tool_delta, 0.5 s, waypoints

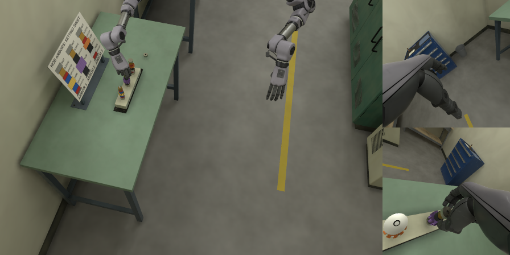R -338 1518 1230, -2 100 1, 59 2 -81, 38, tips 15 20 124, 23 73 125, 5 73 125, -11 40 66, -27 37 59. L 462 1372 1024, 0 100 0, 23 0 97, 96, tips 15 12 123, 26 -105 124, 5 -106 125, -16 -106 122, -40 -102 103. Base. Camera 1677, 3 87 50, 100 -3 0

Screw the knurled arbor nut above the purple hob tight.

R500501497498500383488t500508500i499493500m500492500r500500500l500501499 L500500500 B500500500
